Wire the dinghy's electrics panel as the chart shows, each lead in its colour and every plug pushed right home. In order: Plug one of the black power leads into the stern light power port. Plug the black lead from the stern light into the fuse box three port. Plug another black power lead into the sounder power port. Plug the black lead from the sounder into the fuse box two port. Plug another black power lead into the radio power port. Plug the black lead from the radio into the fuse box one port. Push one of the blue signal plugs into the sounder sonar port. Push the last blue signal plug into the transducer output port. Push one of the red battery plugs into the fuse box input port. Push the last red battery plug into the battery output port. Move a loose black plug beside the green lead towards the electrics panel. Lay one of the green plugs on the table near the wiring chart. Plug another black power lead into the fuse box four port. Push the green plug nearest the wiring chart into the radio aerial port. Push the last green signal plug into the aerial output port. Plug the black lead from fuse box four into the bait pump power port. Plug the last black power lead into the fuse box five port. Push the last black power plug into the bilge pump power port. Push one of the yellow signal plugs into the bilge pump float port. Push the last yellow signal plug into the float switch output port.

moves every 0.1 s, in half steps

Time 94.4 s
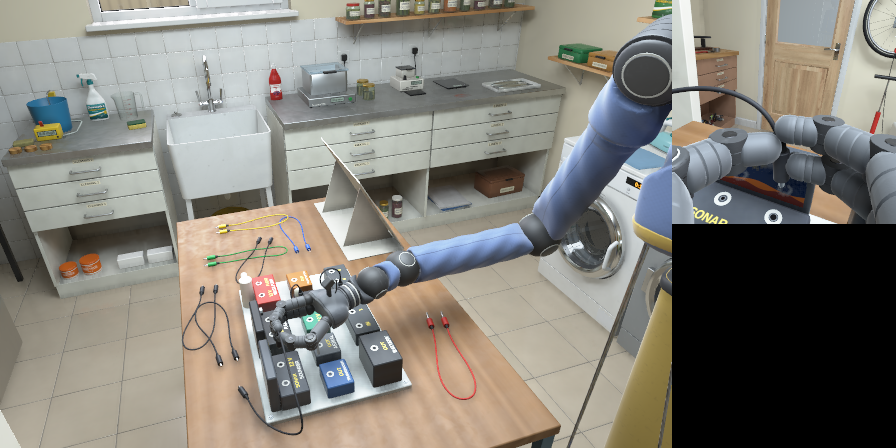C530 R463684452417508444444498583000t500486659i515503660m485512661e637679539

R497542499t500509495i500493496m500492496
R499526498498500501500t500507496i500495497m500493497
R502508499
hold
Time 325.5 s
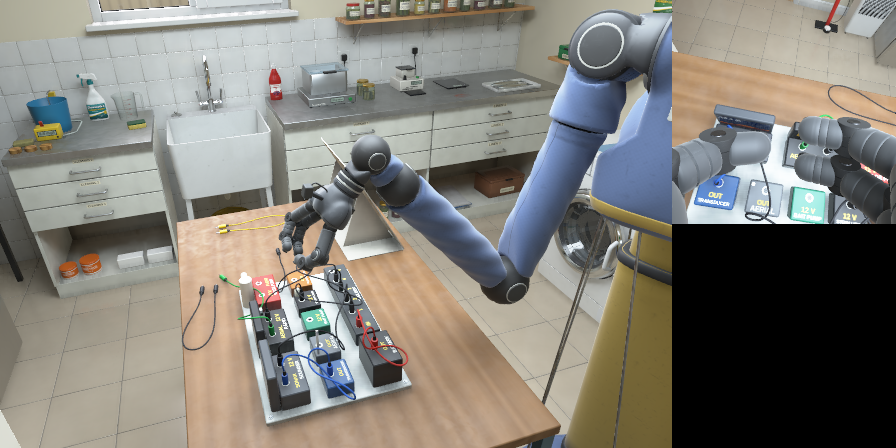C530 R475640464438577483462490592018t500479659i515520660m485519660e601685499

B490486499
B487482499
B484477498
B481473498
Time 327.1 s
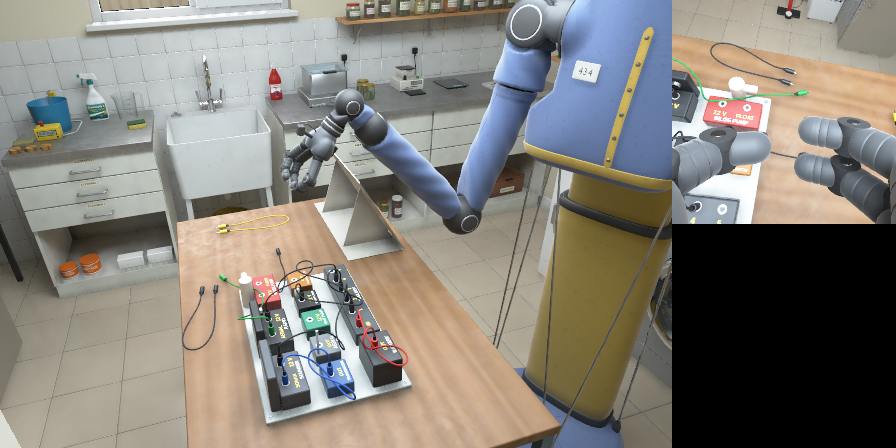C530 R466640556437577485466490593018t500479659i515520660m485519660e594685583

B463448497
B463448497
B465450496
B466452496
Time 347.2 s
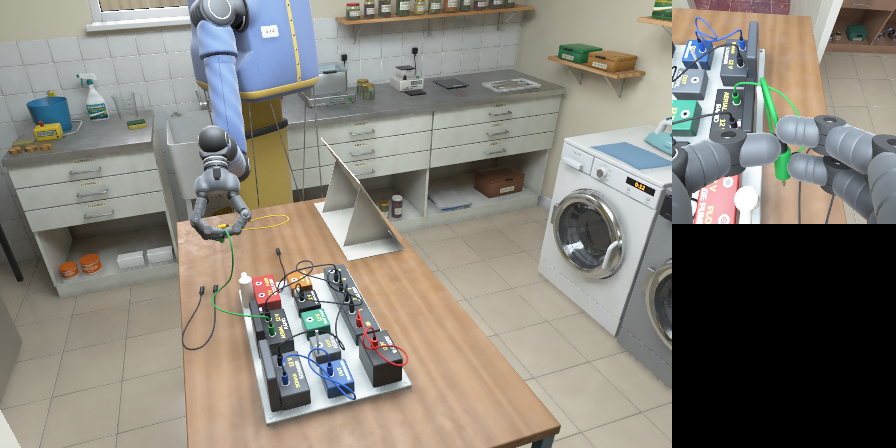C530 R427653505512566426402496480000t500486658i515503659m485514660e404673667

R544486398464512491500e506480466
R559494407469512491500e514476464
R570500416471512492500e529474464
R580508423472510494500e541472465
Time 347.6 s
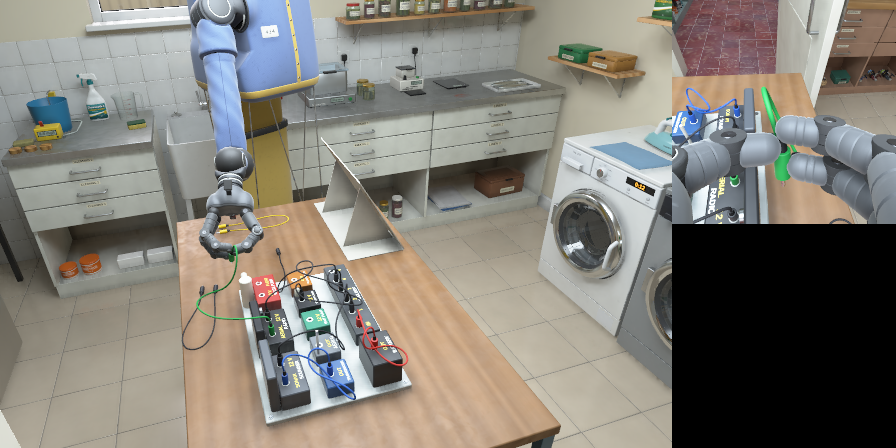C530 R439651483508548413400499490000t500486658i515503659m485513660e407668659

R586516431474510493500e550468466
R587528451479508493500e556472477
R591540471482508495500e557476485
R588550493487506495500
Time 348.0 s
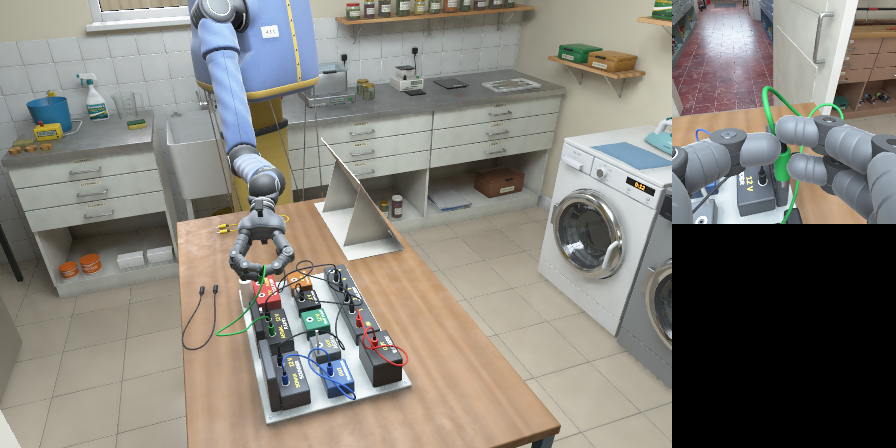C530 R457657470504534406400503497000t500486658i515503659m485513660e419662654

R584552503488504495500
R580560510491504495500
R579562510494504496500t500512494m500488495
R563562511496504497500t500513493m500488494
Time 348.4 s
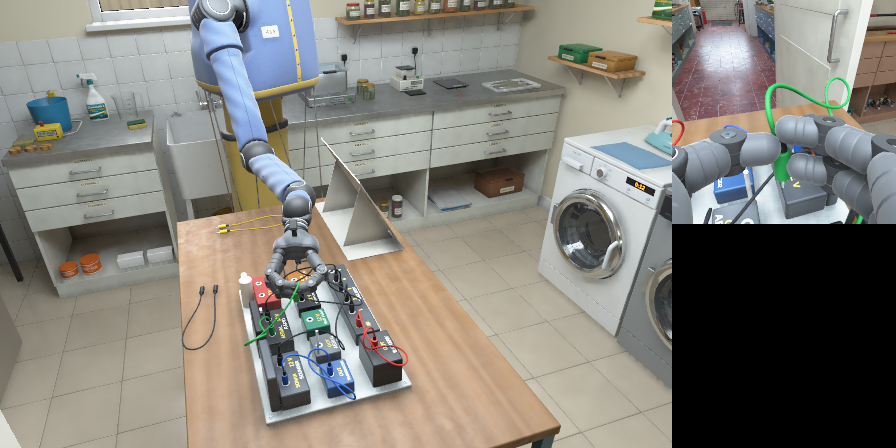C530 R475670470502527404400506500000t500486658i515503659m485513660e430660655

R544560512496502497500t500510495i500493496m500490496
R526554507e513486489
R513552503e505484484
R504554503500500500500e507484483
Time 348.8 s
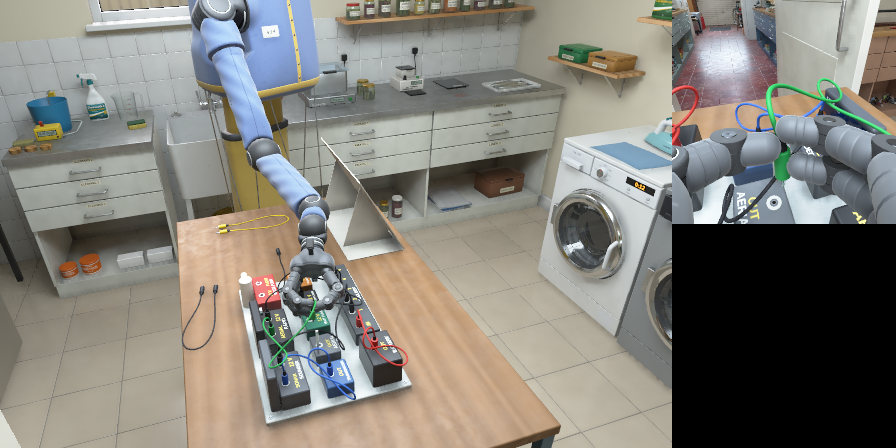C530 R482683471501526403400507501000t500486659i515503660m485513661e435658655

R504554503t500507496i500495497m500492496e506484481
R505538493
R507518483
R510504480
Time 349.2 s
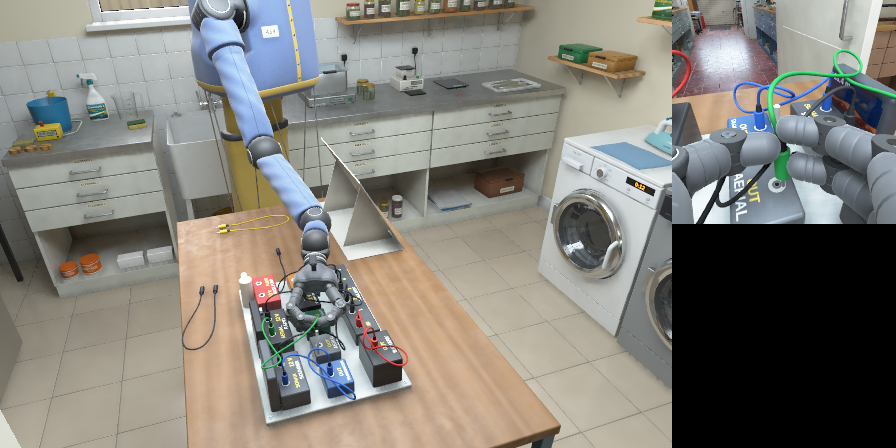C530 R483693468501525403400507501000t500486659i515504660m485513661e436654651

R511498481
R507494488
hold
R500494504
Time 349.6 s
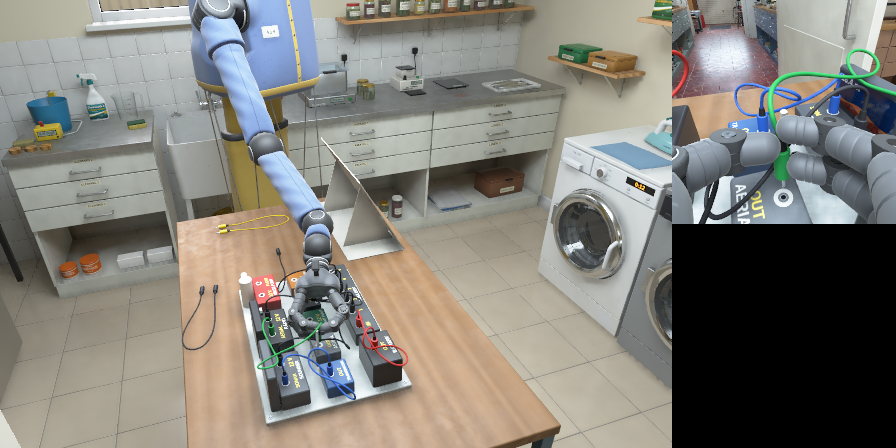C530 R484693465501526403400507501000t500486659i515504660m485513661e438650647

hold
hold
hold
hold
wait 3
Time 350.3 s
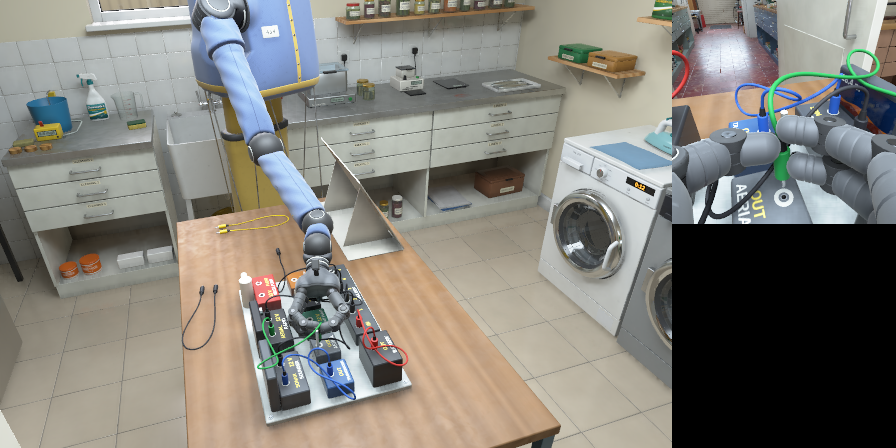C530 R484693465501526403400507501000t500486659i515504660m485513661e438650647

R498500510496502497500
R498506514494502496500
R500510509
R500506500
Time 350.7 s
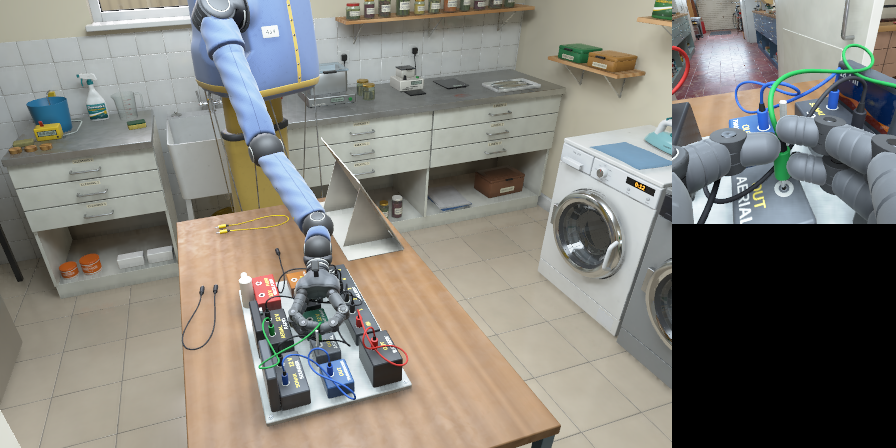C530 R484695466501523403400509501000t500486659i515504660m485513661e438651649

R498502501
R499504507502500499500
R500506509
R499508507
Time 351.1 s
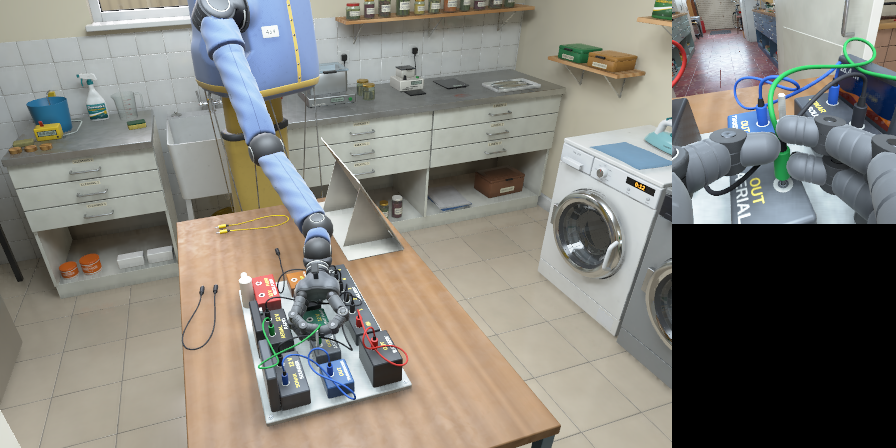C530 R484697466501524403400510501000t500486659i515504660m485513661e438651648

R501512506503500501500t500509495i500494496m500491496
R500514504t500510494i500493495m500490495
R500514504503500501500t500511493i500492495m500489494
R500518504504500500500t500513492i500491494m500488493
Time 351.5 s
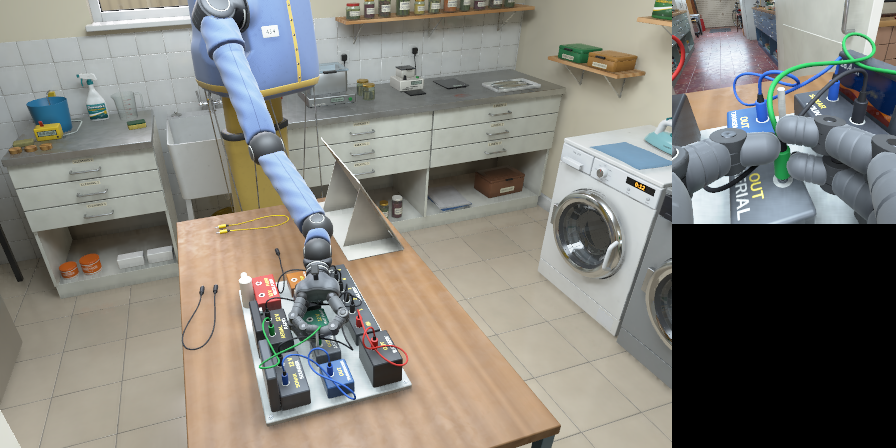C530 R484698467501525403400510502000t500486659i515503660m485513661e438650648

Rt500514492i500490494m500487493
R500516504t500514491i500489493m500486492
hold
Rm500486493
hold
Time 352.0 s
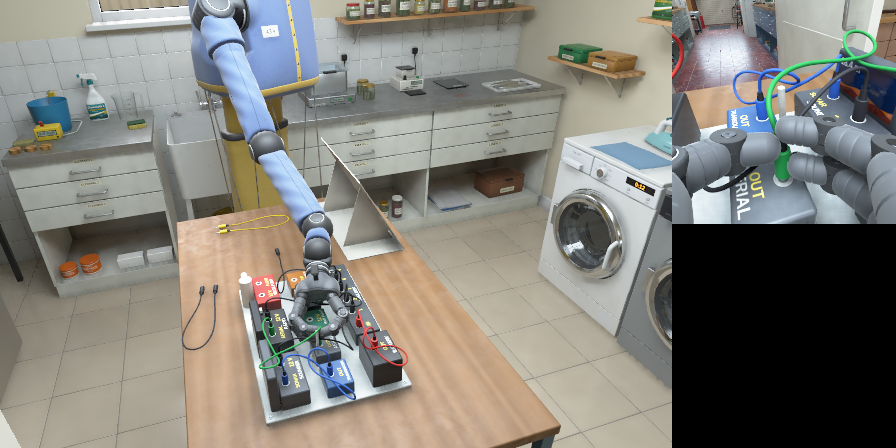C530 R484698467501526404401510502000t500486659i515503660m485514661e439649647

R501520506500500504500
R501524506501500506500
R499526507
hold
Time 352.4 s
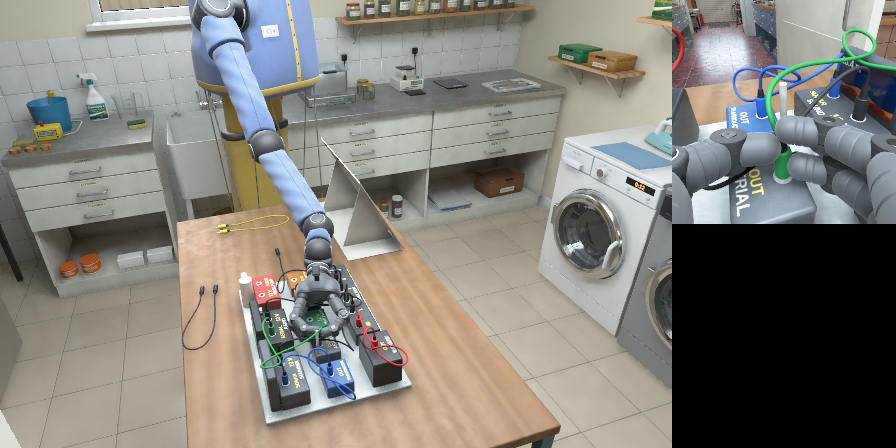C530 R484699467501526404400508502000t500486658i515503659m485514661e439649647

hold
hold
R500508504t500512493i500492495m500488493
R499500503t500505496i500502498m500495496
Rt500496500i500510500m500503498
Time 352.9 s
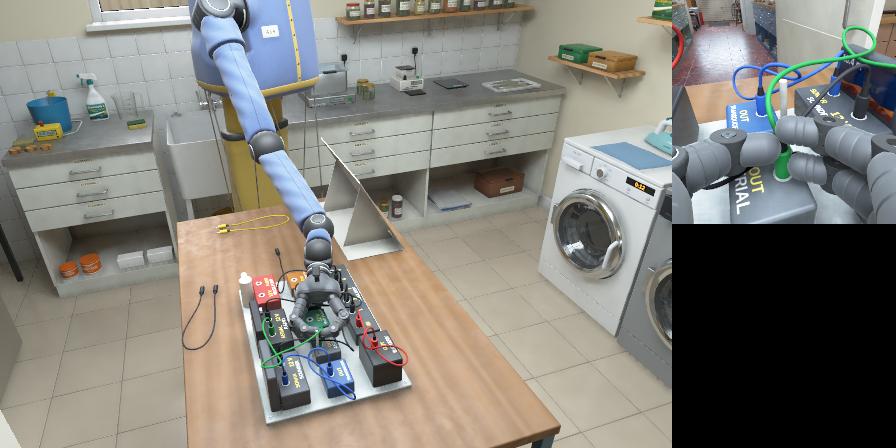C530 R484699467501527404400508502000t500486658i515504659m485514661e439649647

R498498505t500493500i500510500m500506499
R498488519t500492502i500515502m500506500
R499472530498500501500
R500454540t500498501i500506501
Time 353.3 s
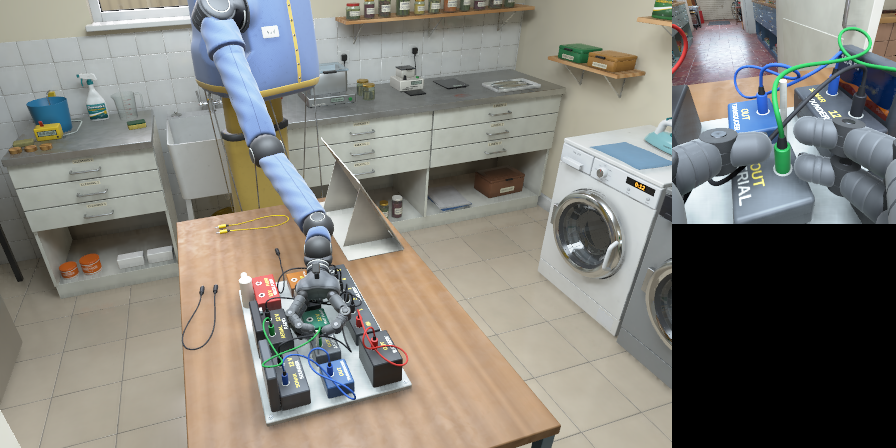C530 R484697469501527404400507501018t500479659i515518660m485519660e438654652

R500442545m500501500e485532534
R501434542501498497500t500501500m500499500
R497426535504494494500m500499500
R495412527507488488500
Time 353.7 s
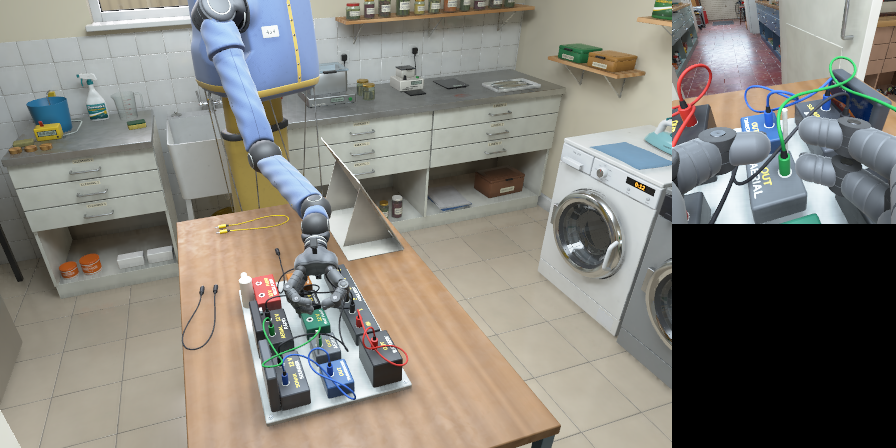C530 R484684478504529404400510499018t500479659i515520660m485520660e434663661

R491402527513484485500
R480406545520482486500t500500499e477520520
R471420572525482488500e478524528
R463442596531484491500e485526537
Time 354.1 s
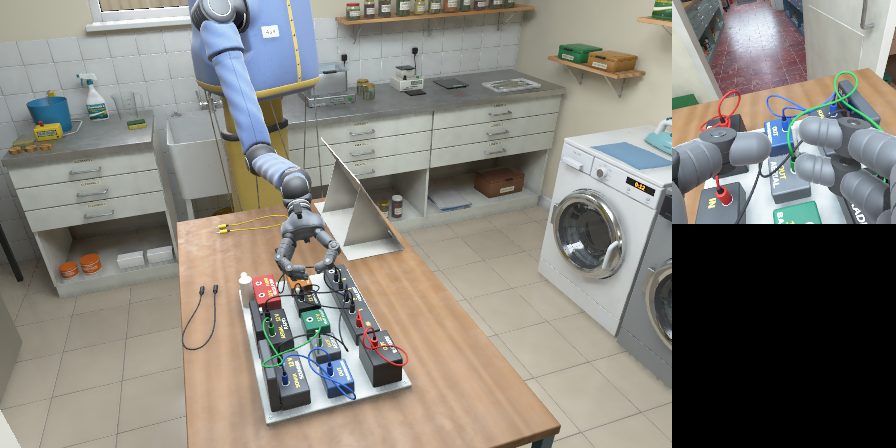C530 R481665489519541411403521489018t500479659i515520660m485519660e430668668

R459462611534486497500e492524538
R457476617536486500500e498520537
R455480618537486502500
R456490620535488503500
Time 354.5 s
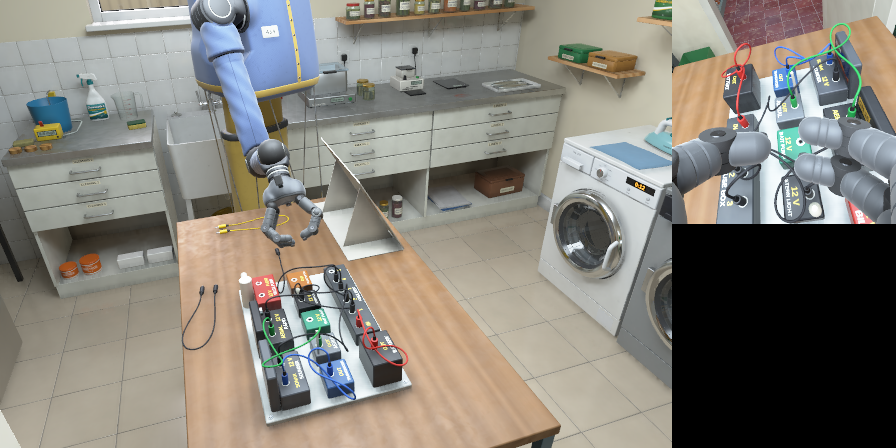C530 R471659514528561426404526485018t500479658i515520660m485519660e428674679

R459502620534490506500
R462510619531490509500
R462518619529492513500
R465528615525494515500
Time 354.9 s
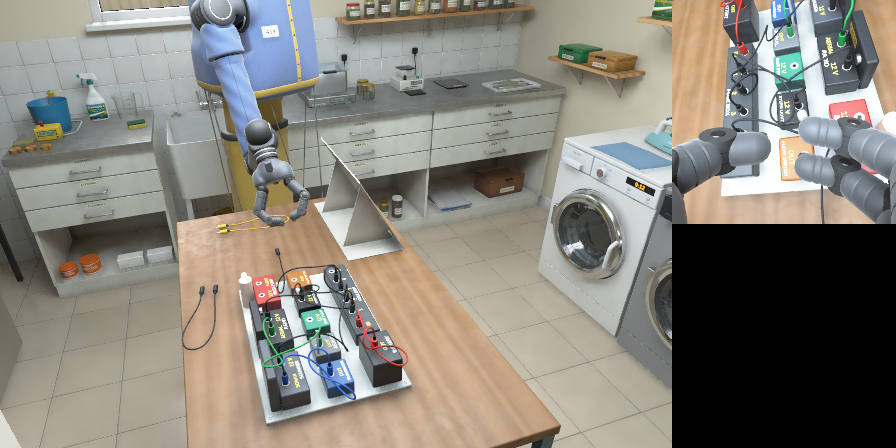C530 R463662541528577443404523485018t500479658i515520660m485519660e423680688

R467536614525494515500e435526532
R468542616524494517500e438524537
R470546612524494517500e440520536
R472554603523494515500e449516536
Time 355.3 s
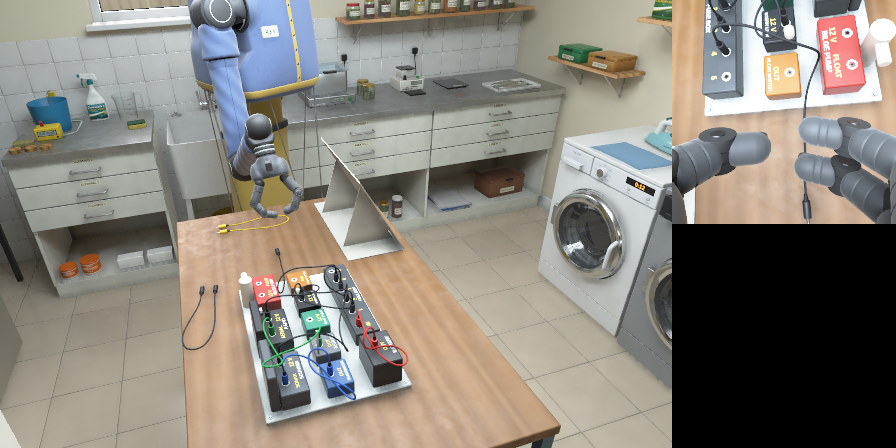C530 R456672566520588457402514484018t500479658i515520660m485519660e406686697

R475560590525496515500e462512536
R476568574525496515500e472510529
R481574561524496513500e480508528
R483580551523498511500e485506525
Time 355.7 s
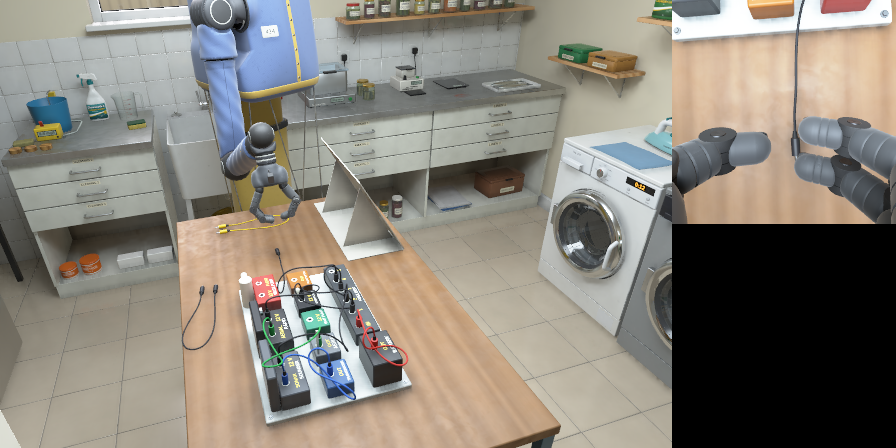C530 R451687584512595472402507483018t500479658i515520660m485519660e397688705

R484578544520498510500e490504520
R486566536518498509500e494504514
R489550528515500508500e495502509
R495528516
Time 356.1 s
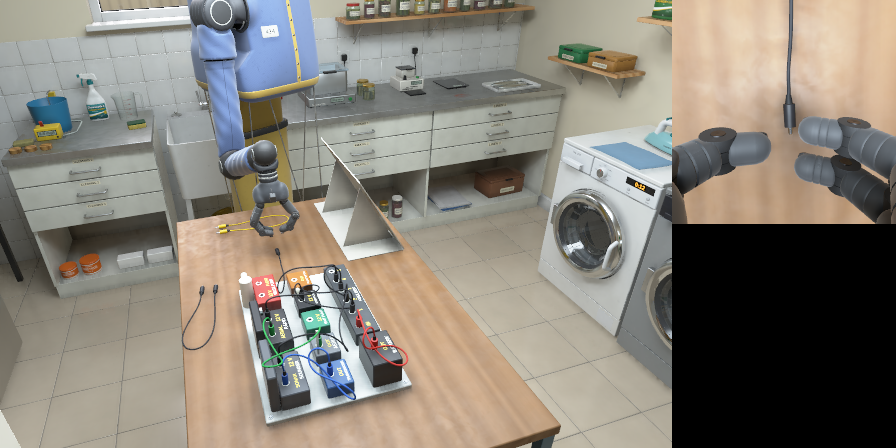C530 R447702591506599486402503483018t500479658i515520660m485519660e394689710

hold
hold
hold
R502512490506492504500t500496500i500504500m500504500
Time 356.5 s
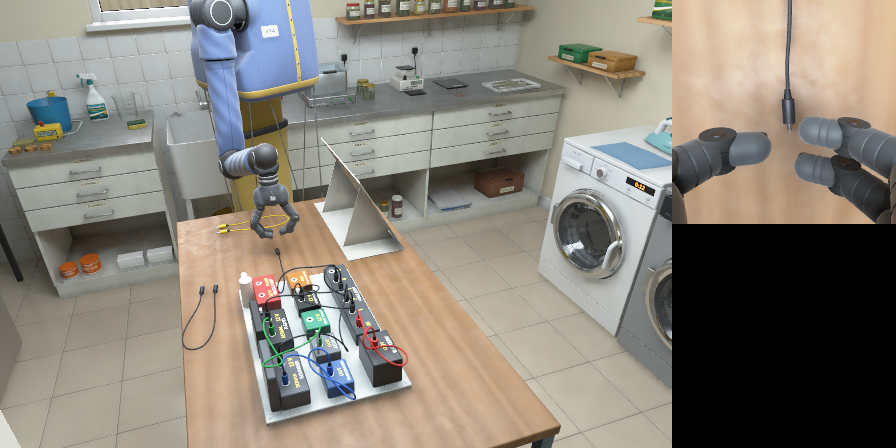C530 R447704592505599487402503482018t500479658i515520660m485519660e394689710

R504530476512484507500
R507538468515480508500
R507538468514482506500
R504534480509488505500
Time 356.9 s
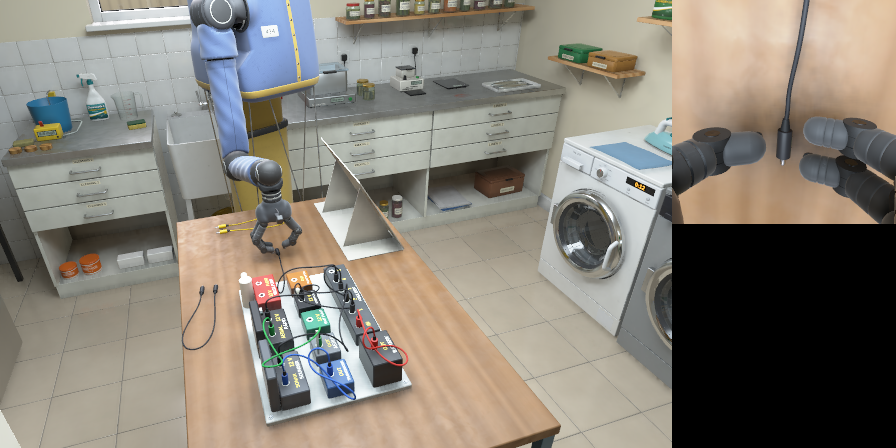C530 R448713585501600499405500469026t500475658i515523660m485523660e400687701

R502526495504494503500
R501520502
R501518502
R501512502
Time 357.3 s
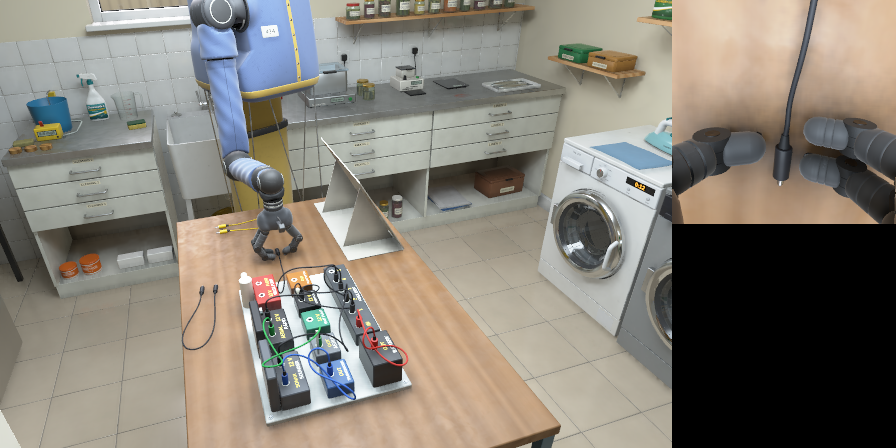C530 R448718584500600500405500468025t500475658i515523660m485523660e401687701

hold
hold
Rt500506500i500495500m500495500
hold
hold
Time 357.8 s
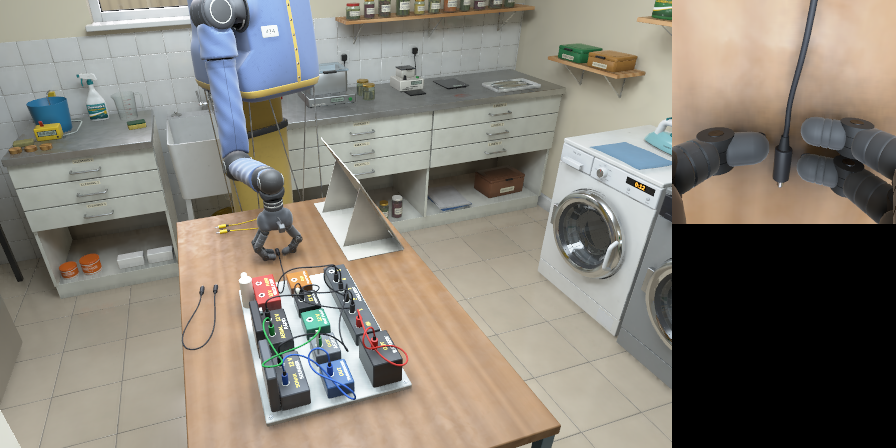C530 R448718584500600500405500468019t500479658i515520659m485520660e401687701

Rt500503501i500496501m500496501
Rt500502501i500496501m500496501
Rt500502501i500496501m500496501
Rt500503500i500495500m500495500
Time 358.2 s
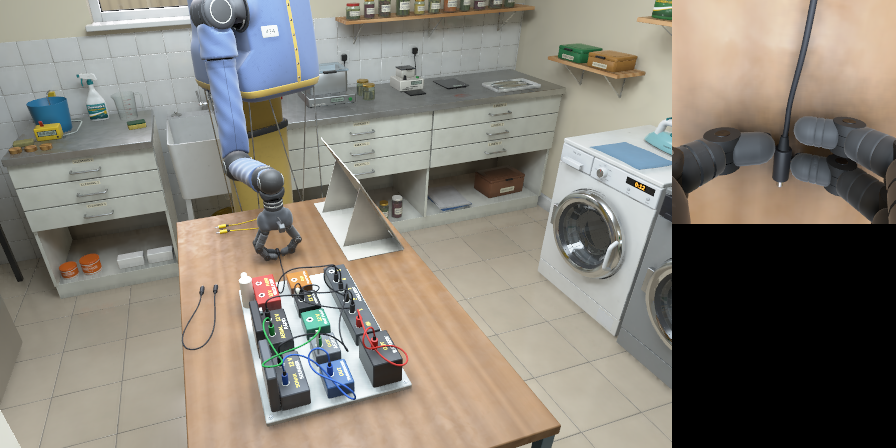C530 R449718584500600500405500468011t500482659i515516660m485516660e401687701

Rt500504500i500495500m500495500
Rt500499500i500495500m500498500
Ri500495500m500501500
Ri500495500m500501500
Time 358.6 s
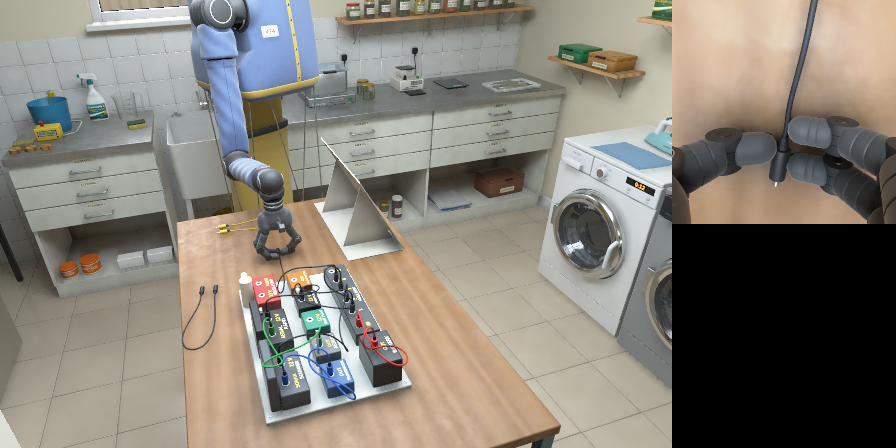C530 R448718584500600500405500468008t500482658i515511660m485513660e401687701

Ri500495500
R500500504i500495500
Ri500495500
Ri500495500
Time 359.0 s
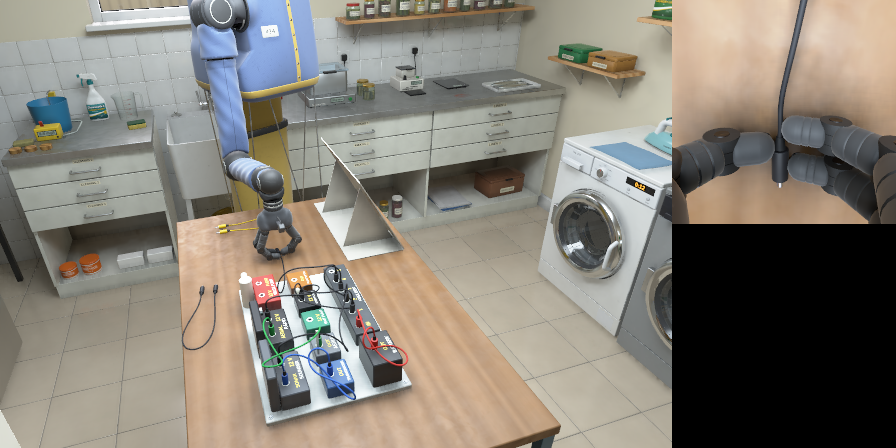C530 R448718584500600500405500468007t500481658i515507660m485514660e401687701

Rt500503499i500499499m500498499
Rt500509496i500495497m500494497
Rt500514493i500492494m500490495
Rt500514492i500490494m500488494
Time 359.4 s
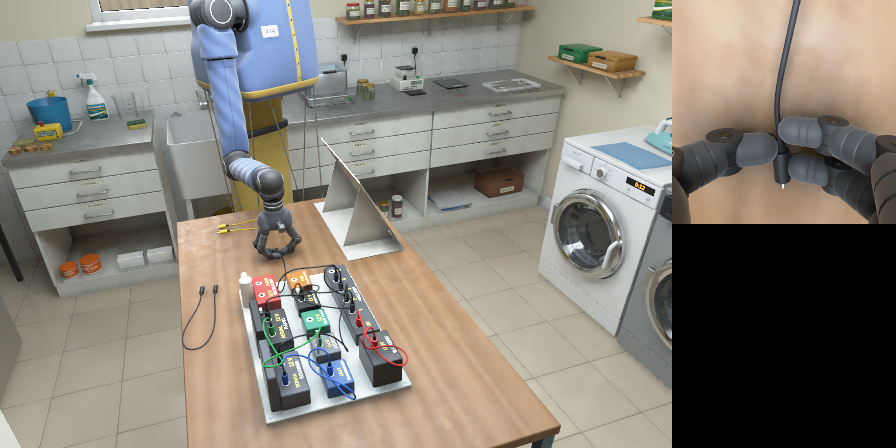C530 R448718584500600500405500468002t500484657i515505659m485514659e401687701

hold
Rt500512494m500488495
hold
Rm500488495
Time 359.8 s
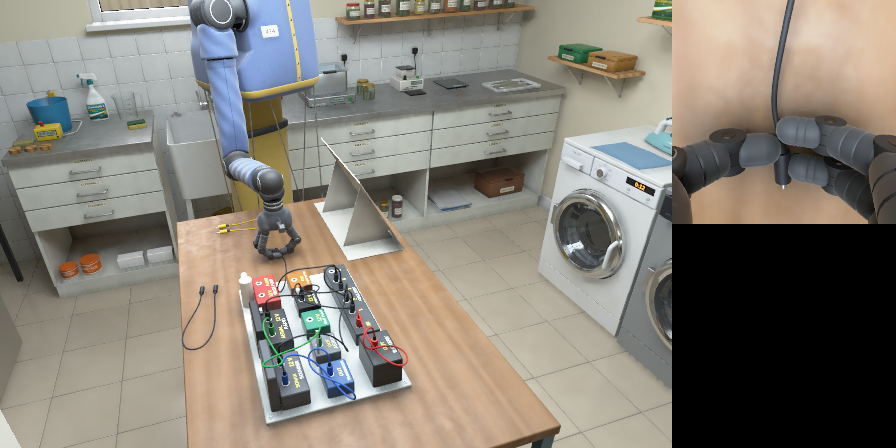C530 R448718584500600500405500468000t500486657i515504659m485514659e401687701

hold
hold
hold
hold
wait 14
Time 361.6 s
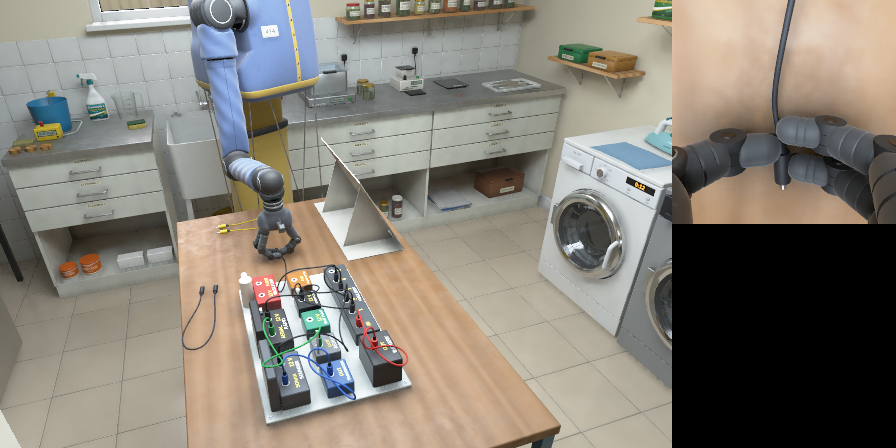C530 R448718584500600500405500468000t500486657i515504659m485514659e401687701

hold
hold
hold
R501496502
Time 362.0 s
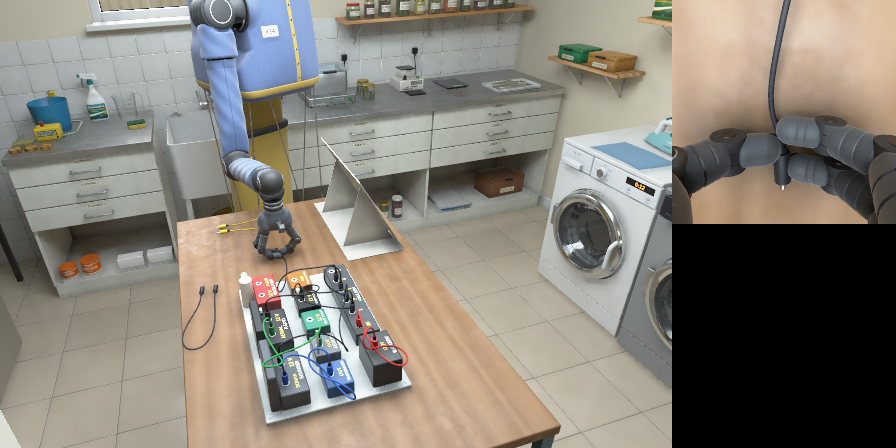C530 R448718584500600500405500468000t500486657i515504659m485513659e401687701

R501482502
R503464501497500499500t500511494
R507446496491504495500t500507496i500495497m500491496
R512432492485508492500t500505498i500496499m500493498
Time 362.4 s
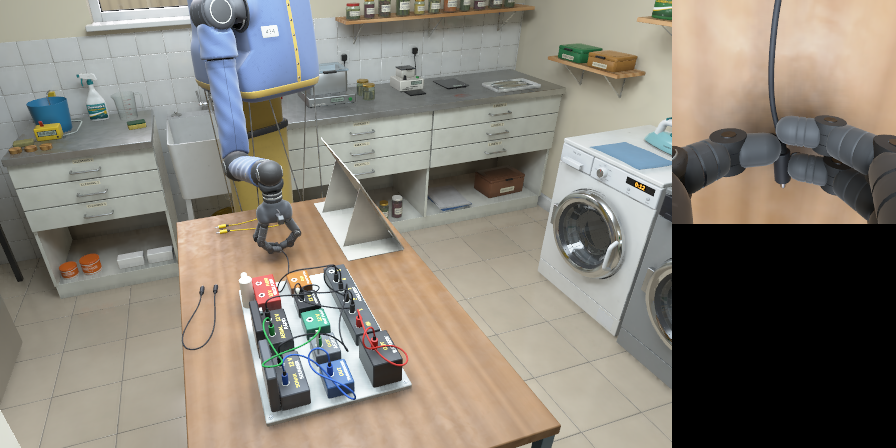C530 R449710583502600495405501470000t500486658i515504659m485514660e401687700

R517422489479512488500
R522416485476512487500
R525416479476508487500t500507496i500495497m500492496e517500498
R529416473475504485500e530498497
